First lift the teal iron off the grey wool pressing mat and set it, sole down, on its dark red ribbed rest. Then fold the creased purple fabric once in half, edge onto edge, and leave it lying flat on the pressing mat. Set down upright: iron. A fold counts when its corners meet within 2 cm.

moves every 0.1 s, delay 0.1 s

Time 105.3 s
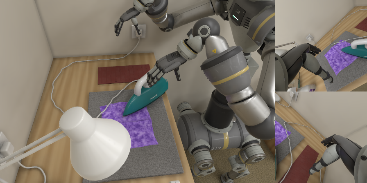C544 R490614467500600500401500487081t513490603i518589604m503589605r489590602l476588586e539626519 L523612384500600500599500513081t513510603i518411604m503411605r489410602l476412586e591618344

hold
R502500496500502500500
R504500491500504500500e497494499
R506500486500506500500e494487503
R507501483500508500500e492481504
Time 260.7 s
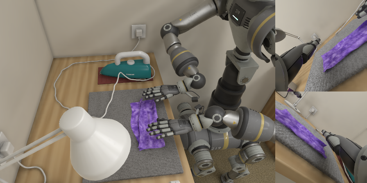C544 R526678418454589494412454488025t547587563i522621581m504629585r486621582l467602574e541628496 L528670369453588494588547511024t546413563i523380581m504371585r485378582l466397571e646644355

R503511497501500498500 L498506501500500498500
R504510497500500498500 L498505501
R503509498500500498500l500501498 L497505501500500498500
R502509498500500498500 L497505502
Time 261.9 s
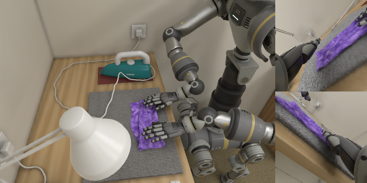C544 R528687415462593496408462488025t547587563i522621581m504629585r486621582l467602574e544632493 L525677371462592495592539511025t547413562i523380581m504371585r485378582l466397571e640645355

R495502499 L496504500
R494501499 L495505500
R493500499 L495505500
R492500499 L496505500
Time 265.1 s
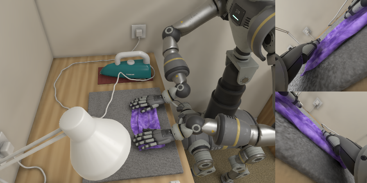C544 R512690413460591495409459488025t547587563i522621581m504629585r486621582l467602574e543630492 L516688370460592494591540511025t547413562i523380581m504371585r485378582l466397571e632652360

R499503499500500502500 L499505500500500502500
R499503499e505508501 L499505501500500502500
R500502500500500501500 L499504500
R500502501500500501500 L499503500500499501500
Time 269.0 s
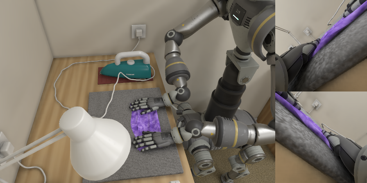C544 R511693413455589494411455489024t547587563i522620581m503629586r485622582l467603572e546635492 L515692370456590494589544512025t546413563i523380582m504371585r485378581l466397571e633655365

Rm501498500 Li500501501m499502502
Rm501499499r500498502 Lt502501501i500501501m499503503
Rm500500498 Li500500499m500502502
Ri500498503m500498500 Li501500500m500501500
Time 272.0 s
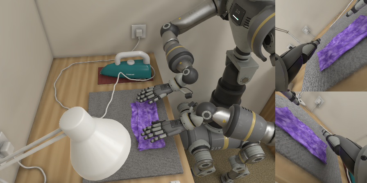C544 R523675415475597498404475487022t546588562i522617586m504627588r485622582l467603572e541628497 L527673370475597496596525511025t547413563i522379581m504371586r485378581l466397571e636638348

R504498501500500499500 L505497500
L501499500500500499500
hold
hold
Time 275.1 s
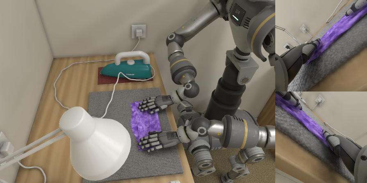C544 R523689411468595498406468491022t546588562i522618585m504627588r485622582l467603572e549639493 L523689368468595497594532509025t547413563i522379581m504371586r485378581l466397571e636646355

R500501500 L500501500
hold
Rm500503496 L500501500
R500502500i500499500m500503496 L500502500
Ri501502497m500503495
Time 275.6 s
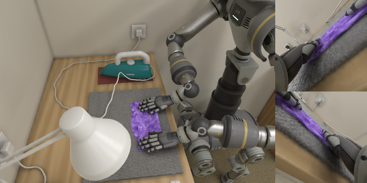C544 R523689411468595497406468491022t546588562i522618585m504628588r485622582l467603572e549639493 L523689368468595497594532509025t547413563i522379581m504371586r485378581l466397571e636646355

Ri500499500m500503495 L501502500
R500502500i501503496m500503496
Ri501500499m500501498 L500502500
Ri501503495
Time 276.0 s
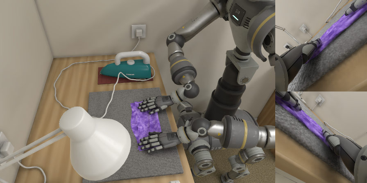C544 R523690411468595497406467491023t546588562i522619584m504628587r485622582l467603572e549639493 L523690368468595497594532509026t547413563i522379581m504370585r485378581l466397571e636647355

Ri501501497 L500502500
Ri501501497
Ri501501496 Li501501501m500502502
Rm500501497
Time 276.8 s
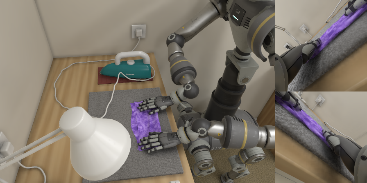C544 R522690411467595497406467490025t546588562i523621580m503629585r485622582l467603572e549639492 L523690368467594497594533510026t547413563i523379581m504370584r485378581l466397571e637647356

R496501500500499499500m500501496 L501501500500499499500r500501501
R496500499500498499500m500499501 L501501500500498499500
R496501500 L501501501
R497502500500499500500m500498504 L502501501500499499500i499501501m499504504
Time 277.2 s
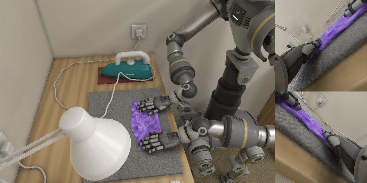C544 R521690411468595497406468488024t546588562i522620581m504629584r485622582l467603572e549639493 L524690368467594496594533511026t547413563i523379581m504370585r485378581l466397571e637648357

R497502500500499500500m500498504 L502501500500499499500r500501501
R496502500500499500500m500498503 L501502500500498499500m499504505
R496502500500499500500i501500501m500498502 L501502500i500501501r500500501
R496502500500498499500m500498502 L501501500500499499500
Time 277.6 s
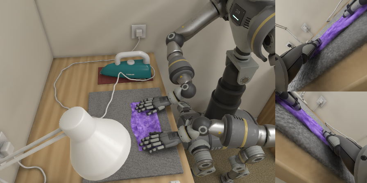C544 R520691411467594496407467487025t546588562i522621581m503630584r485622581l467603572e549639493 L524690368467594495593533513026t547413563i522380581m504370585r485378582l466397571e638649358

R496501500m500498503 L501501500500499499500r500500501
R496501500500499499500 L501502500500498499500m499504504r500500499
R497502500i500499501m501497504
R498502500500499499500 Lr500501500
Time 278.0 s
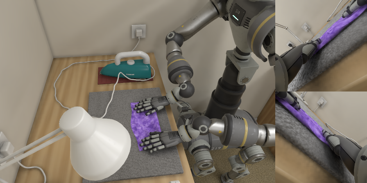C544 R518691411467594495407467485025t546588562i523621581m504630584r485622581l467603572e548638494 L525690368467594494593533514025t547413563i523380582m504371586r485379583l466397571e638650359

R498502500 L501502499501499499500m499504504
Li500499500
Rm500496504
Lr499500499
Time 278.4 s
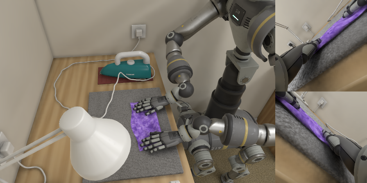C544 R518691411467594495407467485025t546588562i523621581m504630584r485622581l467603572e548638494 L525690368467594494593533515025t547413563i523379581m504372586r486379584l466397571e638650359

Ri500499500m500496505 L500502500i500500499r499500498
Li500499498r499500497
Li500500499
Ri499499501 Lr499498495
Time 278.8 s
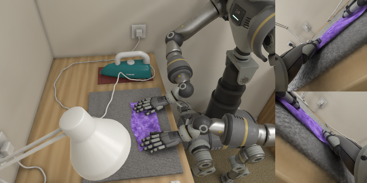C544 R518691411467594495407467484025t546588562i523620581m504630585r485622581l467603572e548638494 L525690368467594494593533515025t547413563i523379580m504371586r485379583l466397571e638650359

Rm500495505 Li500501501r500498498
hold
Ri500499501
R500503500500500499500m500495505 L500503500500500500500r500501502
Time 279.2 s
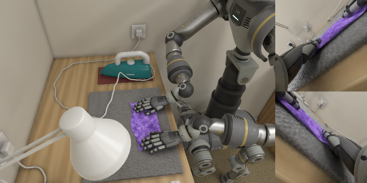C544 R518691411467594495407467484025t546588562i522620581m504630585r485622581l467603572e548638494 L525690368467594495593533515025t547413563i523380581m504371586r485378580l466397571e638650359

R500505500500500500500i500499502 L500505500r500501502
R501505500500500500500 L500505500500500500500
R500505500500500500500 L500505499500500501500
R500506500500500501500m500494506 L499505499500500501500
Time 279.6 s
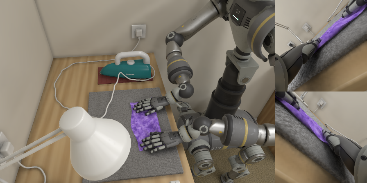C544 R517691411465593494408464485025t546588562i522621581m504630584r485622581l467603572e548638494 L525691368465593494592536515026t547413563i523379581m503370584r485378581l466397571e639651361

R500506500500500501500 L499505500500500501500
R500506500500500501500m500494507r500499501 L499506500500500501500
R500506500500500501500 L499506500500500501500i500501502m500505506
R499506500500500501500 L499506499500500501500
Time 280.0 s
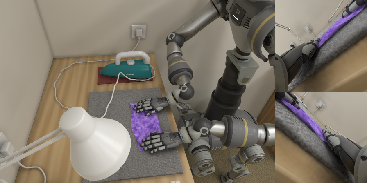C544 R517692411461592494409461485025t546588562i522621581m504630584r485622581l467603572e549639494 L524691368461592493591539514026t547413563i522379580m503370584r485378581l466397571e640652362

R499505500500500501500m500493507 L499506499500500501500
R499506500500500500500 L499506500500500501500m500506506
R500506500500500500500 L499505500500500501500r500501502
R500506500500500500500 L499505500m500506506
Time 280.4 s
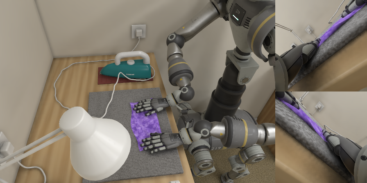C544 R517693411458590493411457485025t546588562i522621581m504629585r485622581l467603572e550640494 L524692368457590493589543514026t546413563i523379581m503371585r485378581l466397571e641654365

L499506500500500499500i500502502
R500505500500500499500i500497503m500493507 Lr501500500
Li500502502m501506506r500500499
Ri501497503r501499501 Li500502503
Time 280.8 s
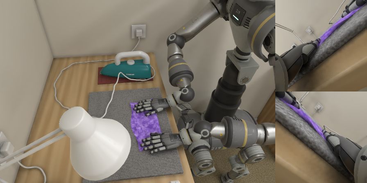C544 R516693411455589493412455485024t546588562i522621581m504629585r485622581l467603572e550640493 L524692368456589493588545514025t546413562i522379581m503371585r485378582l466397571e641655366

R501505500
Lm501506507
R501506500t500499501 Li500501501
hold
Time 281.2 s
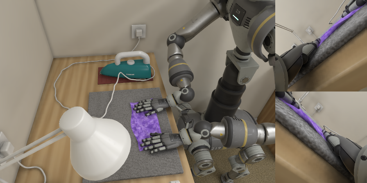C544 R516693411455589493412455485024t546588562i523621581m504629585r485622581l467603572e550640493 L524692368456589493588545514025t546413562i522379581m503371586r485378582l466397571e641655366

R501505500r500499502 L500505500501499498500t501500500i500501500r500500498
Rt502499500 Lr500500498
L499506499r500500497
Rt502500500m499494507 Lr500499496
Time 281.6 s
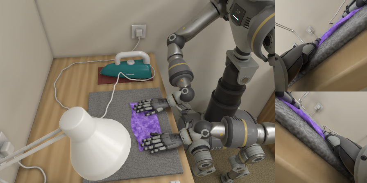C544 R516693411455589492412455486025t546587563i523620581m504629585r485622582l467603572e550640493 L523692368455589493588546515025t548413562i523379582m504371586r485378582l466397571e641655367

Rr500499501 Lt499500500i500501499m501506506r500499497
L500505499500500497500i500501499r500499500
Ri500497504 Li500500498r500499501
Li500499497r500502503
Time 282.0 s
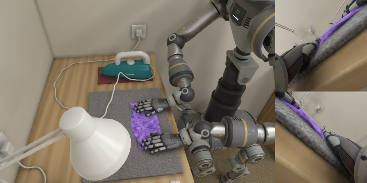C544 R516693411455589492412455485025t548587562i523621581m504629586r485622582l467603572e550640493 L524692368455589493588545514025t546413562i523379582m504371586r485377580l466397571e642655367

Rt499500500m500493507 Li500499496r500502502
Li500498495m500506506r500501501
Li500499497
Li499501502m500506506
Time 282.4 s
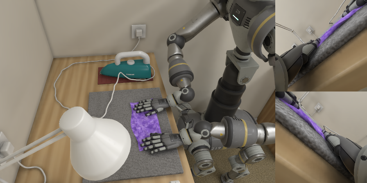C544 R516693411455589492412455485025t546587562i523621581m504629586r485622582l467603572e550640493 L524692368456589493588545514026t546413562i523378578m504371585r485378581l466397571e641655366

hold
Li500502503
hold
R500505500r500498501
R500502500i500497503 L500502500r500501501
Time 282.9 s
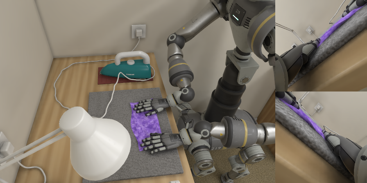C544 R516693411455589492412455485025t546587562i523621581m504629586r485622582l467603572e550640493 L524692368456589493588545514025t546413562i523379580m504371585r485378581l466397571e641655366

R500499501501500497500 L500499500i500501502
R501495501501500497500m500494506 L500495499500500498500m500506507
R502491501501500496500 L501490499501500497500i500500501
R502487500501501495500i500501499m500497503r500502499 L501486500501501495500
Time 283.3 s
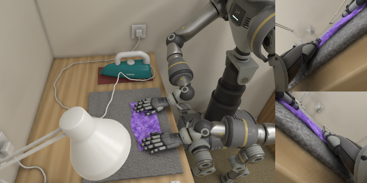C544 R517690411458591493411458485021t547587562i523618584m504624591r485620583l467603572e549639494 L524690368458591493589542515023t547413562i522380582m504375590r485379582l466397571e641653364

R502484500501501495500i500502497m500501499 L501483500501501495500m499500500
R503483501501500495500m500505495 L502482499500501495500m500496496
R503482502501500494500i500502498m500505495e493490504 L503482500500501494500m500496495
R503482503501501493500m500503496 L503481500501500494500m500497496
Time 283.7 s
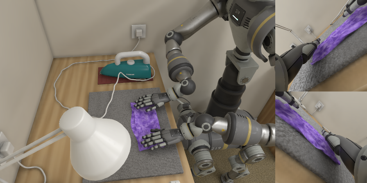C544 R518684411464593495408464485023t547587562i523620582m504626588r485622582l467603572e547638495 L525683368464593494592536514024t547413562i523379582m504374589r485379582l466397571e640649358

R503481503501501494500 L503481499501500494500m500498497
R505482505501501494500m500501499 L505481499501501493500
R505482506501501494500 L506480499501501493500
R506482506501501494500e494492505 L506481499501501494500
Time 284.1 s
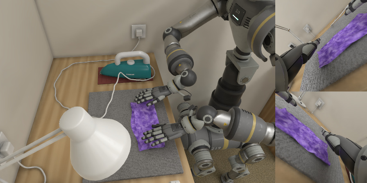C544 R520676413473596497405473486025t547587562i523621581m504629585r485622582l467603572e545634497 L527675367474596496595527514025t547413562i523379582m504371585r485379582l466397571e638642351

R506482507501501494500 L506482499501501494500
R506483507501500494500 L506483499501500494500
R507485508501500495500 L506485499501500495500
R507486508501501496500 L506486499501501496500
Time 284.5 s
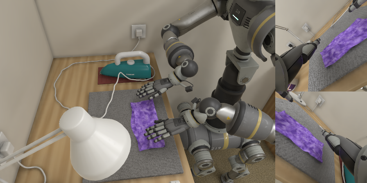C544 R523667417483598498403483486025t547587562i523621581m504629586r485622582l467603572e542631500 L530666367483598498598517513025t547413562i523379582m504371585r485379582l466397571e636633344

R506487507501501496500 L506487499500501496500
R505489507500500496500 L505489499500500496500
R504492506500500497500 L504493500501500497500
R503496503 L502496500
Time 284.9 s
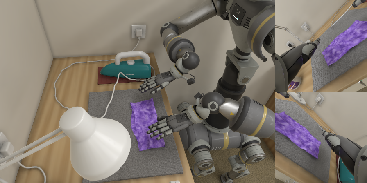C544 R526662420488599499402488487025t547587562i523621581m504629586r485622582l467603572e541630502 L533662367488599499598512513025t547413562i523379582m504371585r485379582l466397571e635628341

hold
hold
hold
R500496501 L500496500
